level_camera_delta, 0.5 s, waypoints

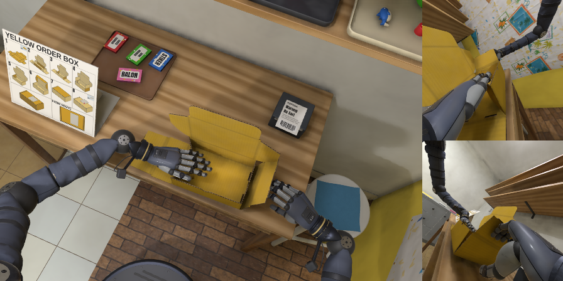R 243 920 219, -62 60 51, -46 -80 38, 66, tips 15 6 125, 20 86 125, 3 87 125, -13 89 122, -27 89 109. L -17 1004 305, 48 82 -31, -85 52 5, 28, tips 51 -106 74, 27 -144 97, 4 -153 102, -18 -145 97, -41 -122 85. Base. Camera 1812, 7 91 40, 100 -8 0

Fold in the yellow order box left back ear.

R450500531498481497497t500504500i500498500m501498500r500498500l500500499 L497516501494499503502t499501501i500500500m500500500r500500500l496506506 B500500500
